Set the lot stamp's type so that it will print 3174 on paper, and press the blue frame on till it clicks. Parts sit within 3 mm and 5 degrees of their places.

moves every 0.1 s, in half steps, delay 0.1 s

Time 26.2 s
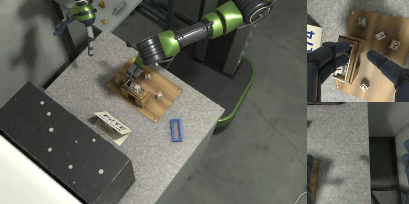C567 R428790434460578451418494557126t500425646i512574647m488574647e515748507 L481802410459591493542525587025t500522645i512480646m488479647e575738433

L493508539507450493500i500499501
L494512536507450493500
L495518535508450494500i500499500
L496524530509450496500
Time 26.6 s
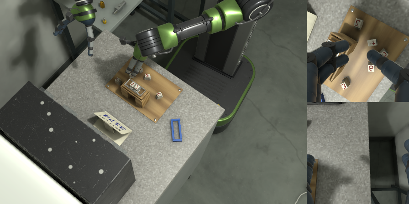C567 R428791434460578451418494557126t500425646i512574647m488574647e515748507 L480804415466593486518521596026t500522645i512479647m488479647e576739436

L498528526509452496500
L498532521509452496500
L499534516509452496500
L499536513510452498500
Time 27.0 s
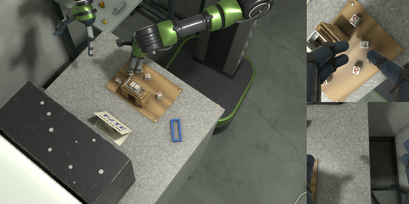C567 R428790434460578451418494557126t500425646i512574647m488574647e515748507 L479809419473595483492516598026t500522645i512479646m488479647e577740438

L500534507512452499500
L502534506510456500500
L502534503507464500500
L504530502504474499500
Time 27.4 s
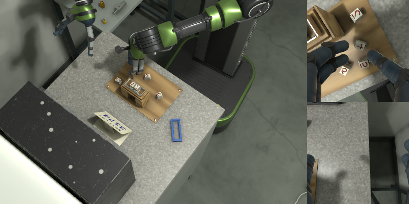C567 R428791434460578451418494557126t500425646i512574647m488574647e515748507 L479815420479596482468510594026t500522645i512479646m488479647e577740439

hold
L503508500
L503500500501498502500
hold
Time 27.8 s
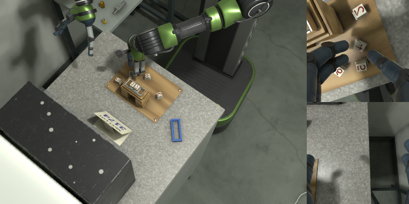C567 R428791434460578451418494557126t500425646i512574647m488574647e515748507 L479817420480596482462509592026t500522645i512479646m488479647e577740439

L503498500
L503500500
L503512500
L501522502
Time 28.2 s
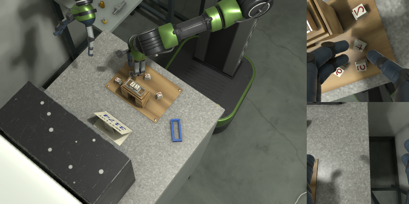C567 R428791434460578451418494557126t500425646i512574647m488574647e515748507 L479818420480596482462509592026t500522645i512479646m488479647e577740439

L501532502
L503532500
L503528500
L503522500
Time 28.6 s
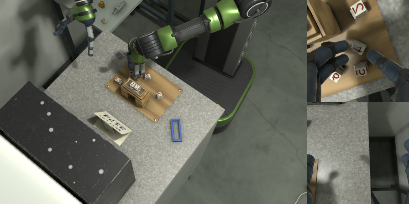C567 R428791434460578451418494557126t500425646i512574647m488574647e515748507 L479823420480596482462509592026t500522645i512479646m488479647e575739438

L503514500
hold
hold
hold
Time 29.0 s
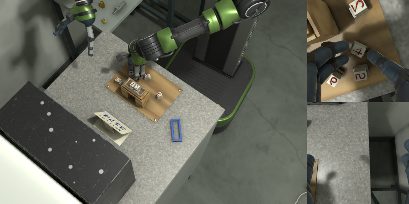C567 R428791434460578451418494557126t500425646i512574647m488574647e515748507 L479825420480596482462509592026t500522645i512479646m488479647e574739438

hold
Lt500495500i500504500m500506500
hold
Lt500495500i500504500
Lt500497500i500504500
Lt500497499i500502500m500503499
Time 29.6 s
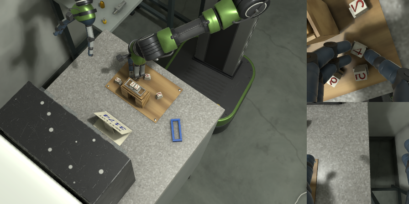C567 R428791434460578451418494557126t500425646i512574647m488574647e515748507 L479825420480596482462509592016t500517645i512483646m488485647e574739438

Lt500499500i500502500m500501500
L503498500t500497499m500503499
hold
L503488500500502500500
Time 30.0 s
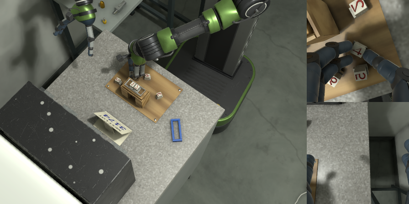C567 R428791434460578451418494557126t500425646i512574647m488574647e515748507 L479825420480596482462509592013t500515645i512484647m488487646e574739438

L503468500500506500500i500502499
L503442500500514503500m500501500
L504418499501524504500
L507400493499534506500
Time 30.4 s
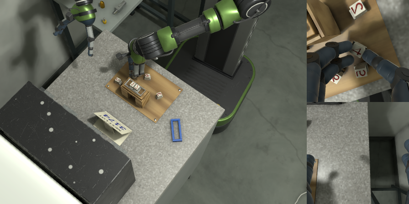C567 R428791434460578451418494557126t500425646i512574647m488574647e515748507 L479820420479596483466509593012t500515645i512484646m488488646e577740438

L510386483500542507500
L518390463502546506500
L528404439502548506500
L537428413502550506500
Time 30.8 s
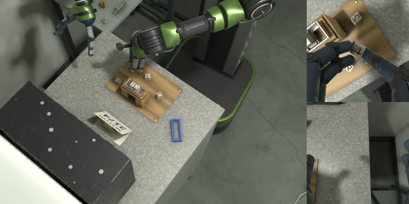C567 R428790434460578451418494557126t500425646i512574647m488574647e515748507 L480803417472595489487507599011t500515645i512484646m488489646e579740436

L543458394502550506500
L545484387503550505500
L543506391503546505500
L537524413502538503500
